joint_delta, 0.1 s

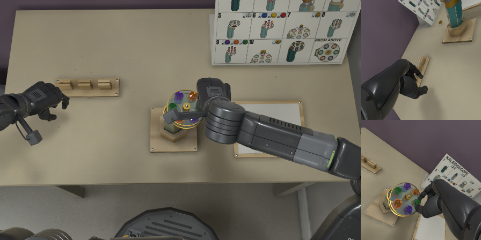R joints 116 26 -97 113 -108 70 -101, 464 9 213, -2 7 -100, 96 26 0, 5, tips 15 32 124, 16 59 126, 7 45 63, -10 43 56, -22 42 51. L joints 108 99 -101 124 90 -56 -2, 379 385 129, 0 1 -100, -90 44 1, 13, tips 15 -27 125, 15 -67 125, 7 -44 74, -10 -40 66, -21 -39 60. Torso joints 229. Base. Camera 139 -16 1091, 30 7 -95, 25 -97 1

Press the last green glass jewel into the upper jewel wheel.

R501499501499502501500495t503513496i502488496m500500500r499500500l500500500 L500500500500501500499499i500500500m500500500r500500500l500500500 B500500500
